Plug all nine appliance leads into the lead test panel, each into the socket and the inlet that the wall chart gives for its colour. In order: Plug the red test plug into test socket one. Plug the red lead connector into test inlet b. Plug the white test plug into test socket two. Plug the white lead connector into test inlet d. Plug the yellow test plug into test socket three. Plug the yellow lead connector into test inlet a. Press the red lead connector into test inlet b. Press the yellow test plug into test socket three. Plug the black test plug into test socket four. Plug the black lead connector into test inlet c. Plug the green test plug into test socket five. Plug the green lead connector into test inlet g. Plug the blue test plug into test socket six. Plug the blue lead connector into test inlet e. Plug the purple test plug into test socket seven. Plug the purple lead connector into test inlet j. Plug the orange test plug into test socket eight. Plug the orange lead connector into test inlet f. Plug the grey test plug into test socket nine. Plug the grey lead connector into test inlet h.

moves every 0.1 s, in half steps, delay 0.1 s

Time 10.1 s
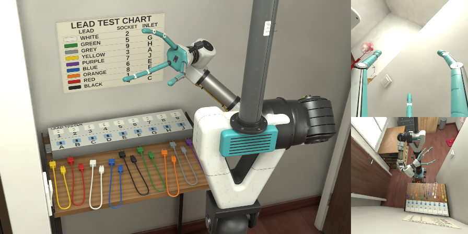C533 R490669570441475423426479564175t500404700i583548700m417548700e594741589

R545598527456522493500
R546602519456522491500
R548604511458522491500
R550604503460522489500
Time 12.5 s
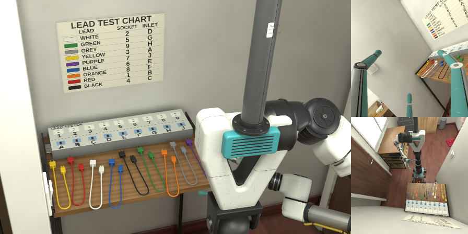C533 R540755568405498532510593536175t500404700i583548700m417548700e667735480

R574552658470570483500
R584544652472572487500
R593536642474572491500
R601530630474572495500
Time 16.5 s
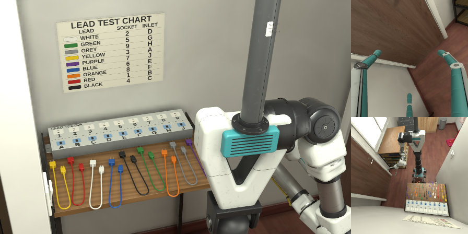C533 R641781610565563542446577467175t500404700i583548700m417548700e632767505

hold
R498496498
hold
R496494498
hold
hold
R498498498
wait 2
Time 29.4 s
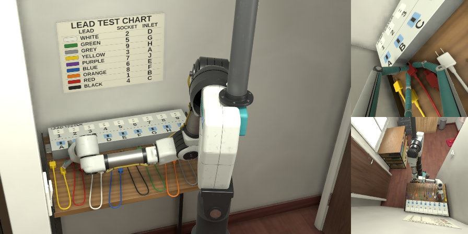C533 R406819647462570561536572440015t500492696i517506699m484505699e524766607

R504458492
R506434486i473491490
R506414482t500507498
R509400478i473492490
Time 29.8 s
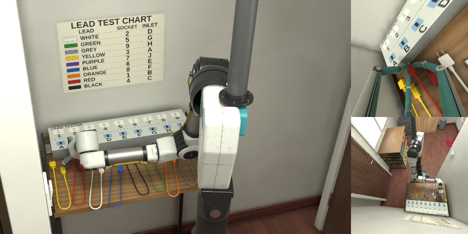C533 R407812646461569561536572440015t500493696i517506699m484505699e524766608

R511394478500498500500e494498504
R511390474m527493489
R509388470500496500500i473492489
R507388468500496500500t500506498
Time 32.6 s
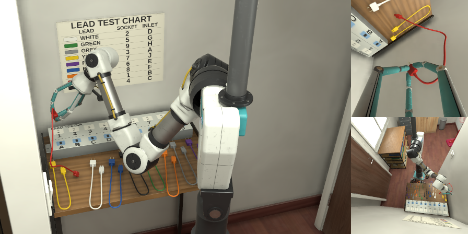C533 R403753627437577490445446436015t500493696i517507699m485506699e485757575

R477538533452516497500e497492554
R471554543466510499500e517502562
R471566553482506500500i470495489e544514575
R475570563494506500500t500501499e550514573
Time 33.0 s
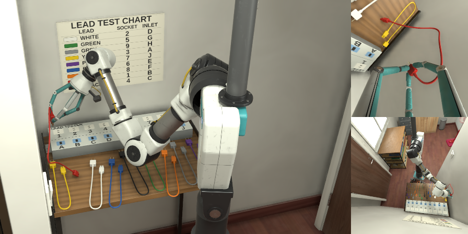C533 R399760632438574475439434457015t500493696i517507699m485506699e485757585

R478570567498508500500
R480568568500512502500t500501500
R482566568500514502500
R486564574502514502500
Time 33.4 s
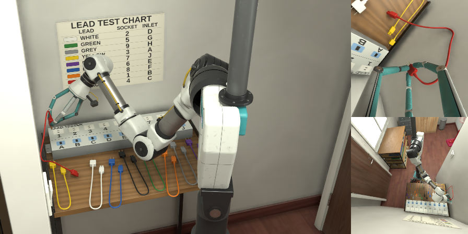C533 R394772644437574476437433461015t500493696i517507699m485506699e491758595

R490562578502514500500
R490556582502514500500t500501500m529496489
R490552584502514500500
R492548588502512502500e491476548
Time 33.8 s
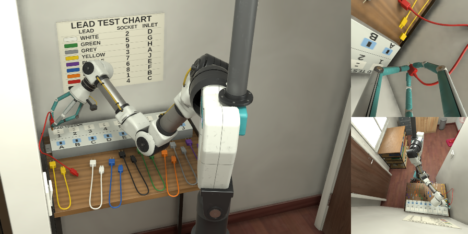C533 R392783657435574481434433466015t500493697i517507699m485506699e493757600

R494548590502512502500
R496548592502510500500
R498548586502510500500
R502544574
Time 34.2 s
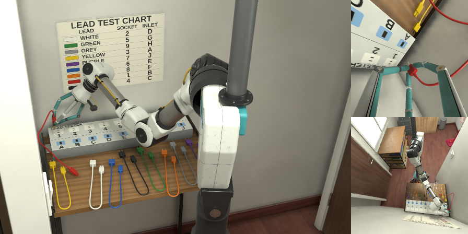C533 R390791673434574486432433470015t500493697i517507699m485506699e491754608

R503538554
R503532534
R502524516t501500500
R502514506m529497489
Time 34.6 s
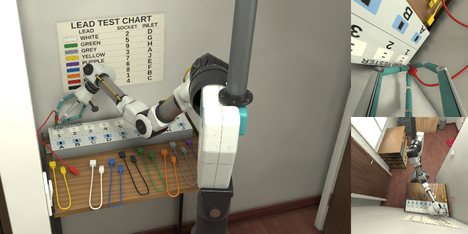C533 R389799682433573487432433471015t500493697i517507699m485506699e491749615

hold
hold
hold
hold
hold
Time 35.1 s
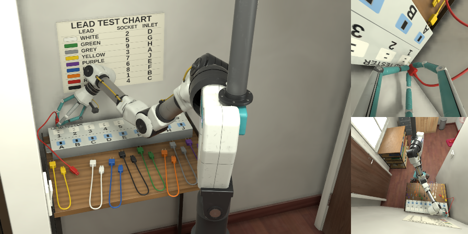C533 R389800683433574488432433471015t500493697i517507699m485506699e491749616

Ri470495488
R502494496
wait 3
R502502498502500496500
R500508498504500492500
R498514498506500488500
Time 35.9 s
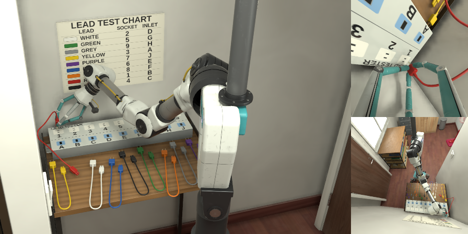C533 R389800683434574488431434471015t500493697i517507699m485506699e491749616

R498514498506500488500
R500510498
R500506498
R502502498502500498500
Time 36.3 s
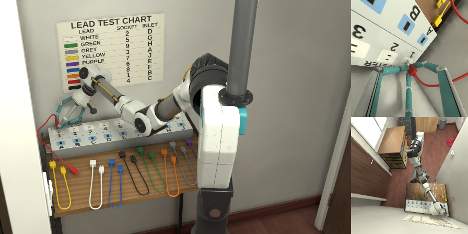C533 R389803683439578490427439469015t500493697i517507699m485506699e490748617

R502502498
R502502498
R502504498
R502506498m529496489
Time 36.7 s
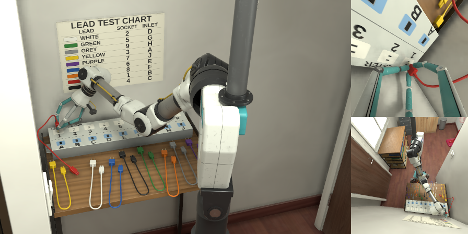C533 R389804683439579490427440468015t500493697i517507699m485506699e490748617

R502508498i470495489
hold
hold
hold
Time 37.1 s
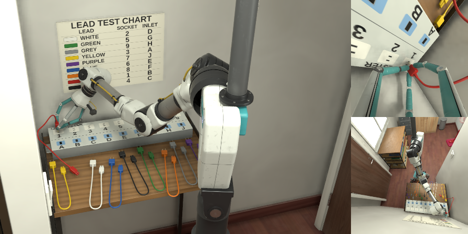C533 R389805683439579491427440468016t500493697i517509699m485507699e490748617

R500498496t500509496i476487491m523488491
R500494496500498500500
R500494498500492502500t500507497m524489491
R502496500500488504500i475490490m525490490
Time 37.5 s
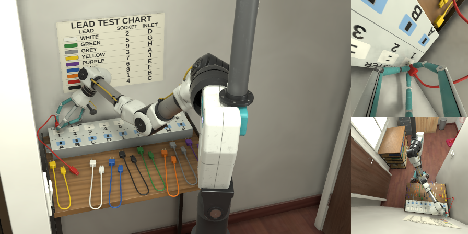C533 R389804683439579490427440468014t500495695i517507699m484506698e490748617

R504498500500488502500m525491490
R506500498m525492490
hold
R504502496t500506497i474491490
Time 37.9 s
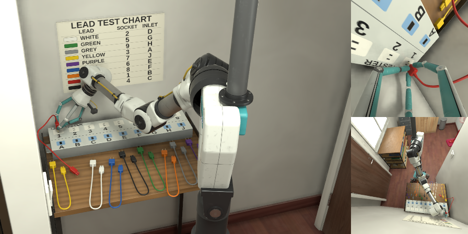C533 R389804683439578487430439464014t500494696i517507698m485505698e490746619

R504504498
Rt500506498
R504506496500500500500i474491490m526492490
Rm526493490
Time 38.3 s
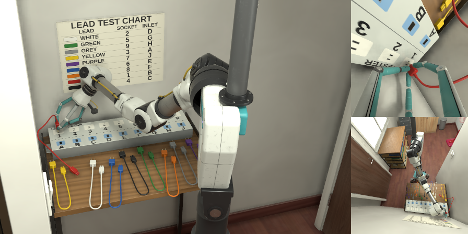C533 R389804683439578487430439464013t500495695i517507698m485505698e490746619

Rt500505498
R504506496t500504499m527492490
hold
Ri474491490m527493490
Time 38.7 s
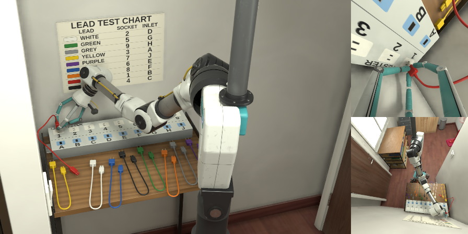C533 R389805683438578487430438464014t500496695i516508698m484506698e490746619

hold
hold
R504498496t500503499i474491490
R504490494m527493490
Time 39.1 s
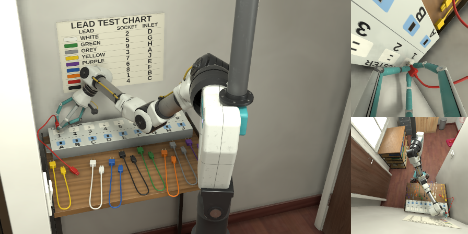C533 R389805683438578487430438464014t500496695i516508699m484507699e490746619

R504490494500502496500
R504490494500504492500i473492490
Rm528493489
R502496496t500503499
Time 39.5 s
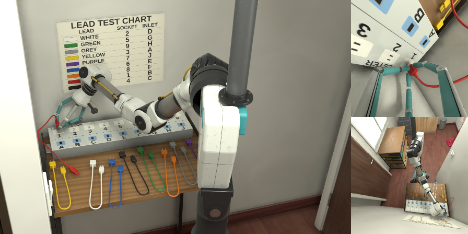C533 R390804683440579487428440465014t500495696i517507699m485506699e490747619

hold
R502502498
R502502498t500503499i472493490
R502504496
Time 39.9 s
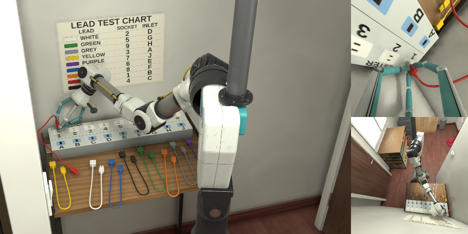C533 R390804683441580488427441465014t500495696i517507699m485506698e489746619

R502504496m528494490
R502504496t500502499
Ri472493490
hold
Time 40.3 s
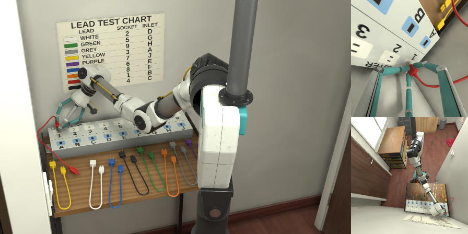C533 R390805683441580488427441465014t500495695i517508699m485506698e489746619

hold
R500506498i472494490
R500512498t500501500
hold
Ri472493489
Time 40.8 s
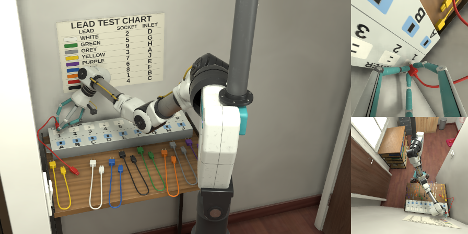C533 R389806683441580488427441465014t500495695i516508699m485506698e489746619

Rm528495489
hold
hold
Rt500501500i485496496m515497496
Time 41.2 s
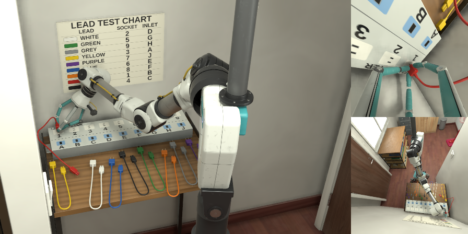C533 R389807683441580488427441465014t500495695i517508699m485506698e489746619

Rt500499500i499500500m500500501
Ri501500500m499500500
Rt500498500i501501500m499501500
R502500498t500497500i501501499m499501499
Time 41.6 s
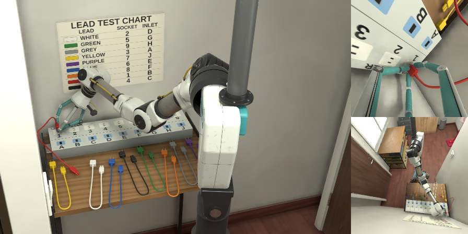C533 R389807683441580488427441465018t500494695i519509699m483507699e489746619

R502496498500500500500t500497501i502501500m498502500
Rt500490502i504503500m496504500
Rt500488503m497504501
R504496496t500489503i501502501m499502501
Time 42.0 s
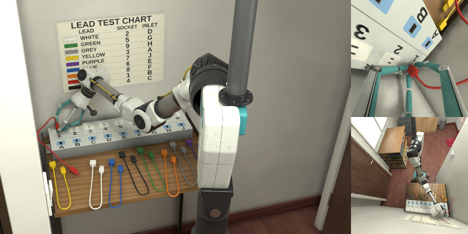C533 R389807683441580487427441465027t500488696i522511699m480510699e489746619

Rt500488503i498500500
R504498496498502494500t500487503i498499500m501500500
R502492496496506482500t500486503
R498488496493508470500t500485503
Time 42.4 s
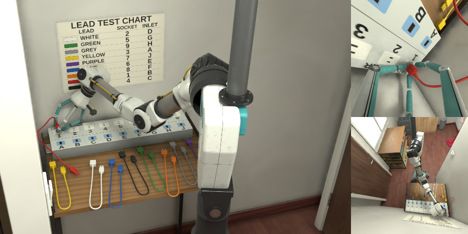C533 R389806683442580487426441466030t500483698i521512699m479511700e489746619

R496486496493510462500t500486503
R498488498495510466500t500488503
hold
R504494498
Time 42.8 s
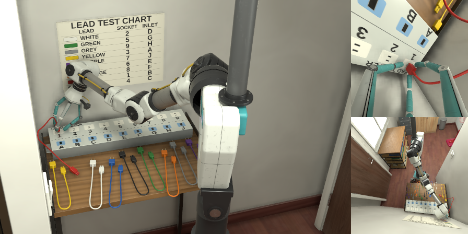C533 R389805683457589487415455472037t500473700i521512699m480511699e482738622

Rt500496501
Rt500497501
Rt500499500
Rt500503499i498499500m502499500
Rt500511499i493496500m507496500
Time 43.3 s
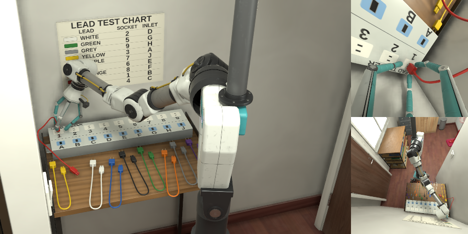C533 R389805683459590488414457473038t500471701i521512699m480511699e481736623

Rt500514499i490495500m509495500
R502496498500500500500t500512499i501501500m504498500
R504496498t500501499i495498498m505498498
Rt500506496i484492493m516492493
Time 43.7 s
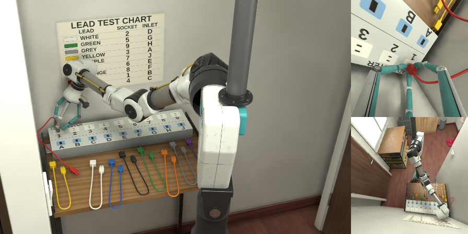C533 R389805683459590488414457473023t500485699i518509700m483508700e480736623

Rt500515492i471485488m527485487
Rt500521491i465482484m533483484
Rt500514494
Ri466485485m534485484
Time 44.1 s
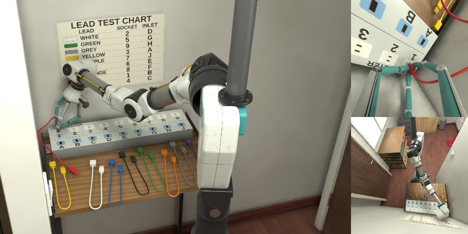C533 R389805683459590487414457473014t500493694i517505698m485504698e480736623

hold
Rm534486484
hold
R504500496
R504506496
R504510496i465486484
R504514496t500511496
R502518496m534486484
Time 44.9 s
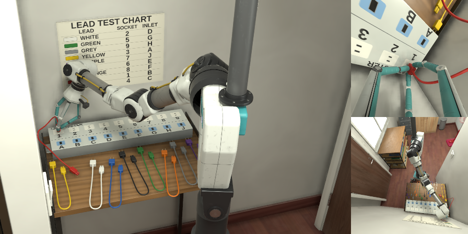C533 R389805683459590488414457473014t500494694i517506698m485505698e480736623

R502522496
R502524496
R504526496
R504522496
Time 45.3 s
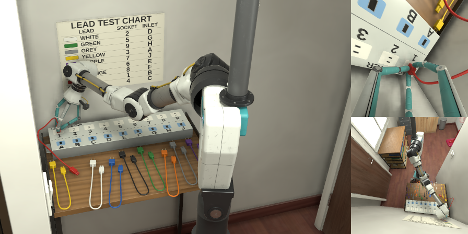C533 R389807683458590488414457473013t500494694i517506698m486505698e480735623

hold
R504512496
R502504496t500508498i465485485m535485484
R502500496
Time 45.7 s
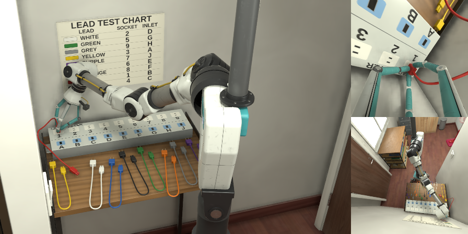C533 R389807683458590488414456473013t500495694i517507698m486506698e480735623

R504496494i464486484
hold
Ri463486484m535487484
R504500496
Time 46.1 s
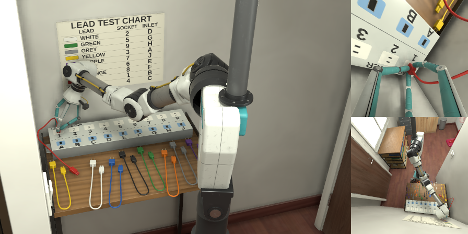C533 R389807683459590488414457473014t500494695i517506698m486505698e480736623

R506502496
hold
Ri463487483
Rm536487483
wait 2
Rt500504498i480493493m519493493
Rt500499500i500500501m500500501
Ri501500500m499500500
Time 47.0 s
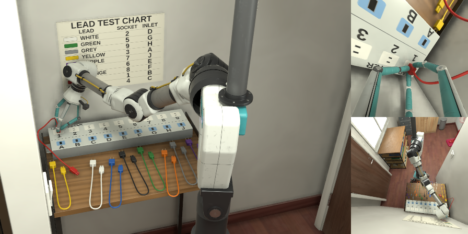C533 R389807683459590488414457473014t500494694i517507698m485506698e480736623

Rt500498501i501500500m499500500
Rt500497500i501501499m499500499
Rt500497500i502501499m499501499
Rt500497500i503502500m498502500
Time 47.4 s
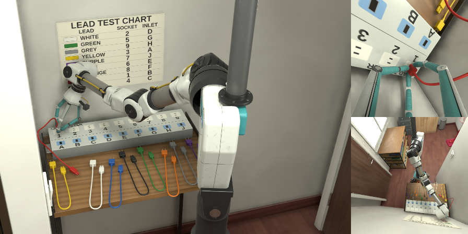C533 R389808683459590488414457473019t500492695i519508699m483507699e481736623

Ri501501500
R502496496t500496501i499500500
Rt500492503i499501501m499502501
R502494496t500491504i499502501m499503501
R504490496t500491504i500502501
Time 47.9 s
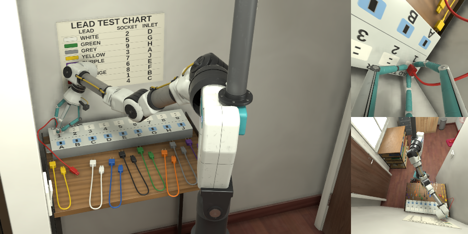C533 R389808683459590488414457473026t500486696i520509698m481509699e481736623

R508486498t500491503e492492502
R512478498t500492502
R516466498t500493501
R516454500
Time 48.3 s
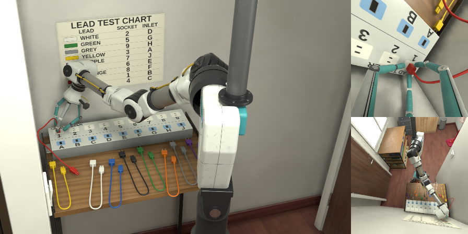C533 R390806683459590488414457473033t500478699i521511699m480511700e480737622

R520440502t500501500
R524426501m499501500
R530414499
R534404499
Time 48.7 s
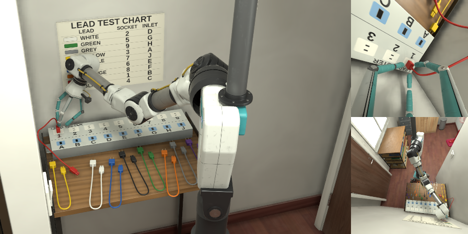C533 R392798683459590488414457473034t500476700i521511699m480511700e482738621

R532410499
R524424497
R514448496
R508468496
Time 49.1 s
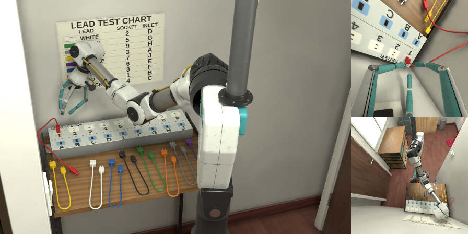C533 R397784684459590488414457473035t500476700i521511699m479512700e483739622

hold
hold
hold
hold
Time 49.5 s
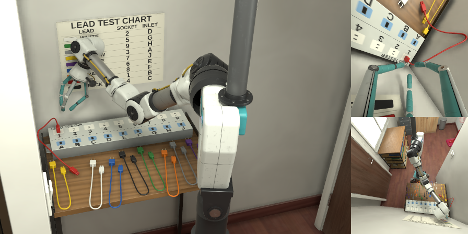C533 R398780683459590488414457473035t500476700i521511699m479512700e483739622

R507508476492508488500
R515520452483516476500
R520544418475528461500
R524562393471534451500
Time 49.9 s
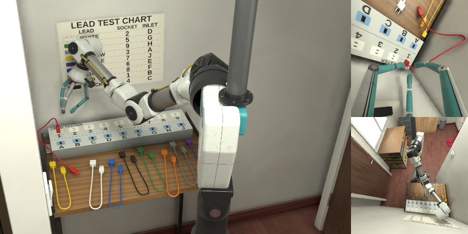C533 R399782679465593485410463479035t500476700i521511699m479512700e481738621

R525576377471538445500
R525578371473540443500
R525580367477542439500
R525582363481542436500
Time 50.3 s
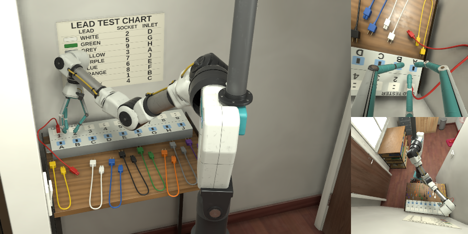C533 R405795659490596474401491504035t500476700i521511699m479512700e476739613

R523578365484540434500
R523574373488538434500
R520560398495532444500
R518546426497524458500
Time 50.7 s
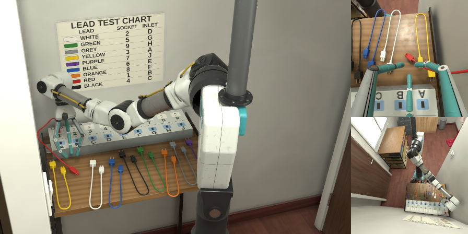C533 R411808637519592465408529526035t500476700i521511699m479512700e470737605

R513526458499514476500
R510510480
hold
hold
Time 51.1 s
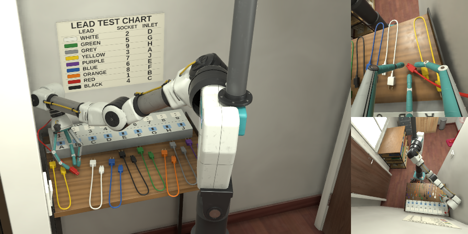C533 R413813630529588463416542534035t500476700i521511699m479512700e465733603

hold
R504500498494498506500
R506506502486494512500
R508516502478492519500
R508520500476492521500
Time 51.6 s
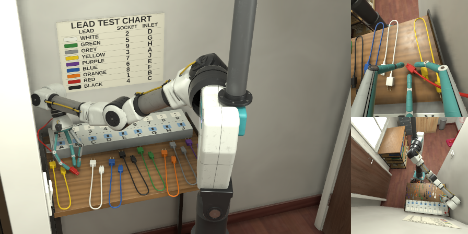C533 R413814630527587459414541530035t500476700i521511699m479512700e465733604

R504520496482494514500
R502516494
hold
hold
